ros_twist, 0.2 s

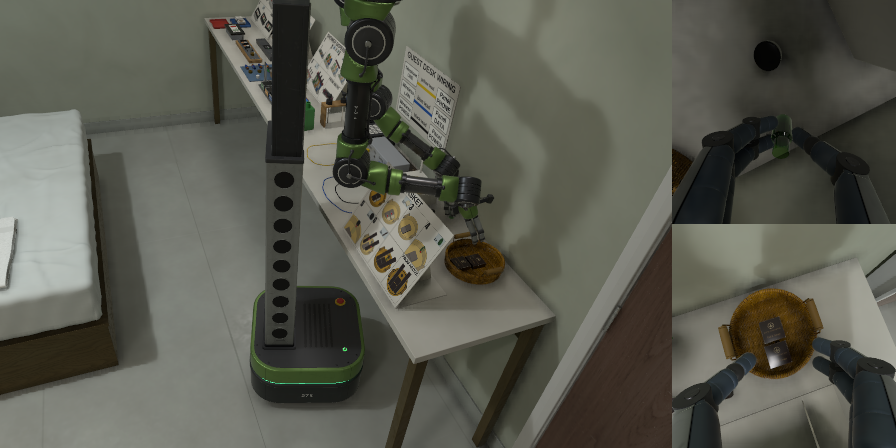R 499 -220 173, 42 0 -91, 8 -100 4, 62, tips 0 -40 146, 12 39 147, -12 39 147. L 535 83 30, 22 -11 -97, 45 89 0, 14, tips 0 16 145, 12 -15 147, -12 -16 146. Base. Camera -122 -1501 1208, 10 78 -62, 99 -7 8

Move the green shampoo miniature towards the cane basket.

right_twist: {linear: {x: 0.000, y: 0.000, z: 0.000}, angular: {x: 0.00, y: 0.00, z: 0.00}}
right_gripper: {position: 0.062}
right_thumb: {thumb_x: 0.000, thumb_y: 0.000, thumb_z: 0.000}
right_index: {index_x: 0.000, index_y: 0.000, index_z: 0.000}
right_middle: {middle_x: 0.000, middle_y: 0.000, middle_z: 0.000}
left_twist: {linear: {x: 0.004, y: -0.002, z: 0.002}, angular: {x: 0.00, y: 0.00, z: 0.00}}
left_gripper: {position: 0.000}
left_thumb: {thumb_x: 0.000, thumb_y: 0.000, thumb_z: 0.000}
left_index: {index_x: 0.000, index_y: 0.000, index_z: 0.000}
left_middle: {middle_x: 0.000, middle_y: 0.000, middle_z: 0.000}
cmd_vel: {linear: {x: 0.000, y: 0.000}, angular: {z: 0.00}}
